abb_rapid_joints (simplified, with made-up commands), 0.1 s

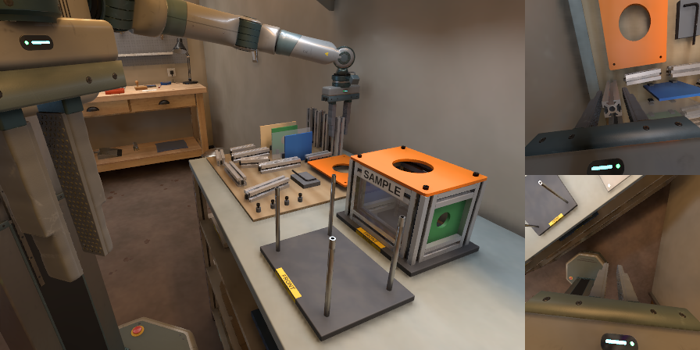R joints 75 57 -68 130 -91 102 -109, 466 -279 273, 0 0 -100, 0 -100 0, 20. L joints 68 66 -81 58 -91 76 -57, 584 698 103, 0 -1 -100, -75 -66 0, 46. Torso joints 861. Base. Camera 671 -416 422, -30 86 -41, 95 32 -3
T_ROB_R: MoveAbsJ [75.0,56.7,-67.9,129.7,-90.7,102.3,-108.8], v10, fine, tool0;
T_ROB_R: g_MoveTo 19.8;
T_ROB_L: MoveAbsJ [68.4,65.9,-81.2,57.7,-91.1,75.8,-57.4], v10, fine, tool0;
T_ROB_L: g_MoveTo 46.4;
Set_torso [861.2];
Set_base [0.0,0.0,0.0];

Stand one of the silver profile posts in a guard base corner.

T_ROB_L: MoveAbsJ [68.4,66.0,-81.3,58.2,-91.6,75.7,-56.8], v20, fine, tool0;
T_ROB_L: g_MoveTo 18.4;
